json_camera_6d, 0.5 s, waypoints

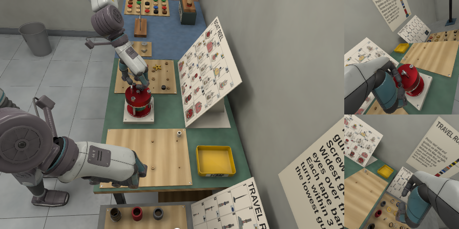R -126 154 505, -7 62 78, 100 0 10, 10, tips 24 37 133, 26 79 135, 9 55 92. L -148 -114 872, -8 62 78, -86 -44 26, 8, tips 24 -38 133, 26 -78 135, 9 -54 92. Base. Camera 728, 8 -62 -78
{"right": {"position": [-0.126, 0.154, 0.505], "rotation": [-0.062, -0.784, 0.618, 0.995, -0.002, 0.097], "gripper": 0.010, "thumb": [0.024, 0.037, 0.133], "index": [0.026, 0.079, 0.135], "middle": [0.009, 0.055, 0.092]}, "left": {"position": [-0.148, -0.114, 0.872], "rotation": [-0.505, 0.647, -0.572, -0.860, -0.439, 0.262], "gripper": 0.008, "thumb": [0.024, -0.038, 0.133], "index": [0.026, -0.078, 0.135], "middle": [0.009, -0.054, 0.092]}, "base": [0.000, 0.000, 0.000]}

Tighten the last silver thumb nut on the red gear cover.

{"right": {"position": [-0.125, 0.154, 0.505], "rotation": [-0.062, -0.784, 0.618, 0.995, -0.002, 0.097], "gripper": 0.010, "thumb": [0.024, 0.037, 0.133], "index": [0.026, 0.079, 0.135], "middle": [0.009, 0.055, 0.092]}, "left": {"position": [-0.151, -0.114, 0.873], "rotation": [0.020, 0.786, -0.618, -0.996, -0.039, -0.082], "gripper": 0.008, "thumb": [0.024, -0.038, 0.133], "index": [0.026, -0.078, 0.135], "middle": [0.009, -0.055, 0.093]}, "base": [0.000, 0.000, 0.000]}
